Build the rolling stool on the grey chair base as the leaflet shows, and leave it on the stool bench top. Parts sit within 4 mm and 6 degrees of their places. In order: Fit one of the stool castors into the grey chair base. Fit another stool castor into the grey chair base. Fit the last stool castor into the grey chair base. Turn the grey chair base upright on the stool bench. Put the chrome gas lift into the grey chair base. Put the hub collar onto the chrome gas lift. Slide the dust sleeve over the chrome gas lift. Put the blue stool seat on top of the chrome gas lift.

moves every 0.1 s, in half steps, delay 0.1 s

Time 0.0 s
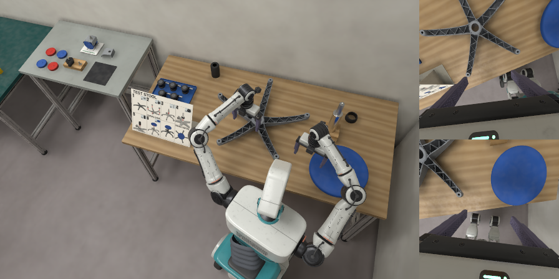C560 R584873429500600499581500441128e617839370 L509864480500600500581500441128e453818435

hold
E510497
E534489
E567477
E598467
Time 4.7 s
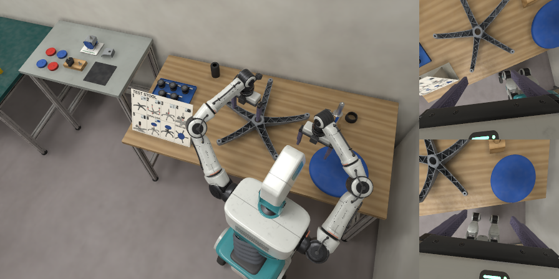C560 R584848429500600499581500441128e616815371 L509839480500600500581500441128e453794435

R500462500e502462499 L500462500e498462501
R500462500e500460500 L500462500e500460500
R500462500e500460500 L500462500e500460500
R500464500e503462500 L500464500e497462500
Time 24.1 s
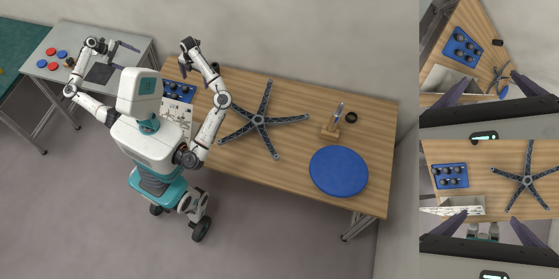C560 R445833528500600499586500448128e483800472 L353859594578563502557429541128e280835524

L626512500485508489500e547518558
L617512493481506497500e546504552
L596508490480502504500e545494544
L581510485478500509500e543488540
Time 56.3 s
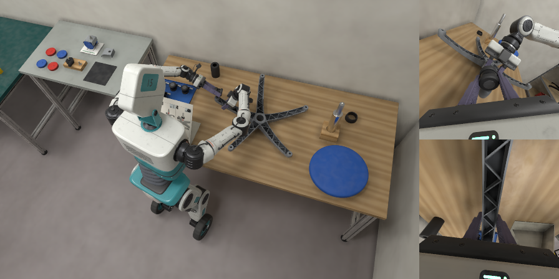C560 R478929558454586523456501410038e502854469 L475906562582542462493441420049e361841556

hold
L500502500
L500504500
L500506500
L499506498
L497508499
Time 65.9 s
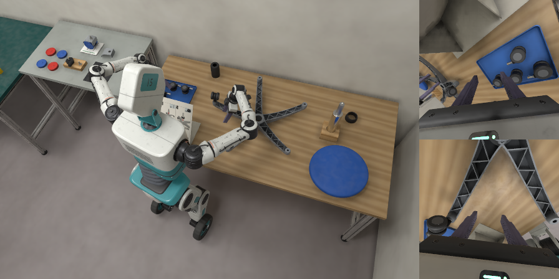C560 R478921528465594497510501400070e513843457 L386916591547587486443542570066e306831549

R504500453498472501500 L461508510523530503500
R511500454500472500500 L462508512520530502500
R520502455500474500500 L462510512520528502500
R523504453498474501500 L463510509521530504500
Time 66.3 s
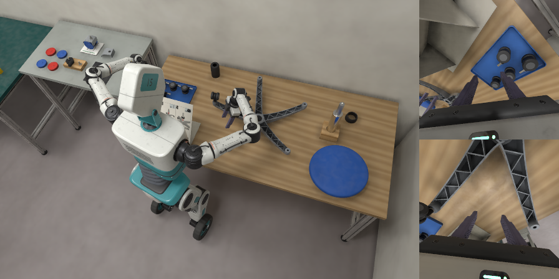C560 R480921519467594491528501404070e515843453 L378918593543590490458530586066e303831547

R523506453498472501500 L463508509522530506500
R523506453499472498500 L463510509520530507500
R524506455499472498500 L461510510520530507500
R526504454498472501500 L463510509519530505500
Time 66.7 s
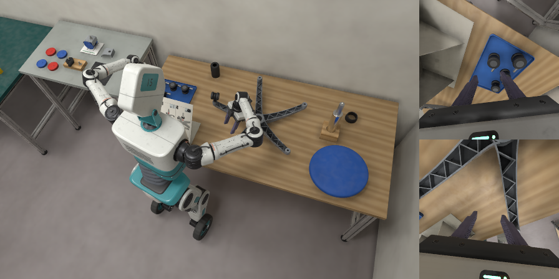C560 R486923507470594483550500414070e518843446 L368920595537593497482511598066e298832543

R524504455498472501500e509492476 L467512510518528506500
R522504456500472500500 L482526508513522505500e503500501
R521504458500474500500 L497538508508512503500
R519506463500478500500 L509544505503506501500
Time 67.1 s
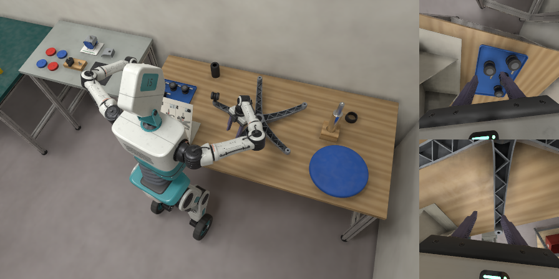C560 R491923498473594478566501425070e520842442 L364925597535594500497501600066e297832543

R515506470497482499500 L516546502
R509502481497488499500 L514534503
R505500491500494500500 L507520501
L503506501502500499500
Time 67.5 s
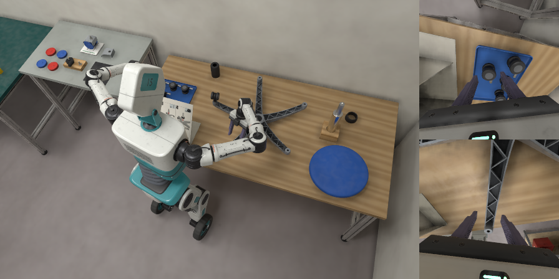C560 R494924493477594474574500433070e521842439 L367933597534594500499501600066e301835546

R500500500 L500500500
R500500500
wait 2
R500502500 L502502499
R499508498 L502506499
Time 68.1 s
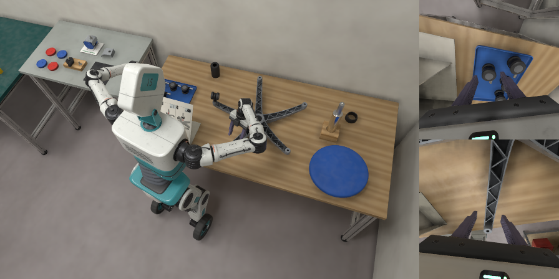C560 R494924492477594474574500433070e521841438 L367933597535594500499500600066e301835546

R498518496500498500500 L504516500
R498528494 L509524501
R497536493 L510532498
R496542491 L513538499
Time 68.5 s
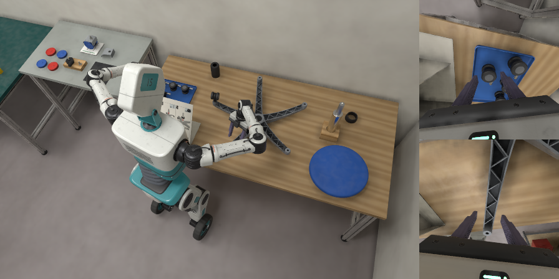C560 R493928491477594474575500434070e521843438 L368937597535594500499500600066e303836547

R493544490500498500500 L514542498499500503500
R491542489 L516540497
R492538492 L513536499
R493530494 L509528501e517508508
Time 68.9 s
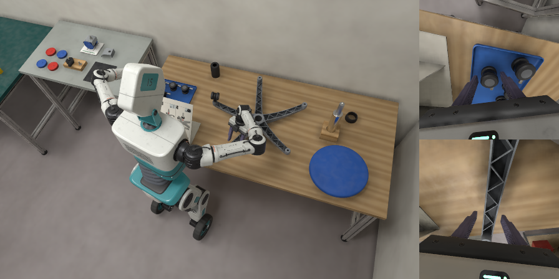C560 R492937489477594473576500435070e520847438 L371946597534594500499501600066e308840549

R496518495e499502503 L504516500
R498508496 L503504501
hold
hold
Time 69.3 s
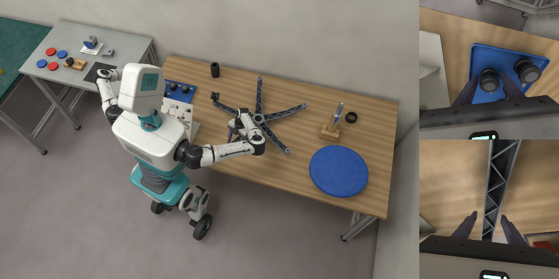C560 R491942488477594474576500435070e520849439 L372949597534594500499500600066e311841551

hold
hold
R500500500500500500460 L498500501500500500460
R500500500500500500460 L500500500500500500460
R500500500500500500460 L500500500500500500460
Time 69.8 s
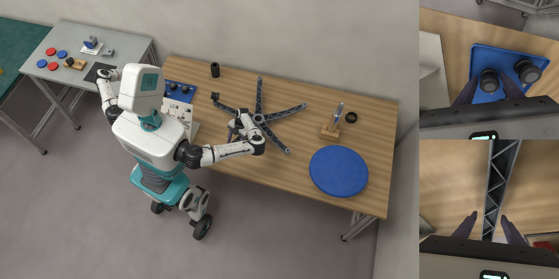C560 R491942488477594474576500435070e520849439 L372950597534594500499500600066e311841551

hold
L500500500500500500460
R500500500500500500460 L500500500500500500490
R500500500500500500490 L500500500500500500490
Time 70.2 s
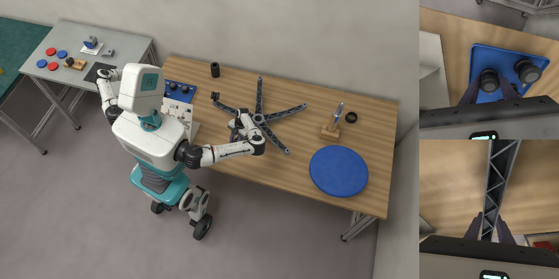C560 R491942488477594474576500434038e520849438 L372950597534594500499500600049e311841551

R500500500500500500490 L500500500500500500490
R500500500500500500490
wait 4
L500492500
R498500501500502500500 L500480500
R495500504500504500500 L500452500
R491502510500506500500 L500426500
R487500514500510500500 L500416500
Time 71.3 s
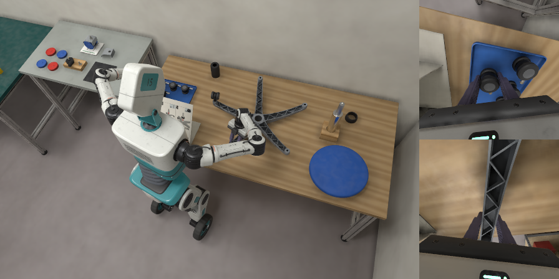C560 R491942489477594474575500434038e520849439 L372944597534594500499500600049e309838550

R483500520500512500500 L501418497
R478500525500516500500 L507430495495494498500
R476500530500518500500 L515444494490488498500
R477500532500518500500 L523464492485480496500
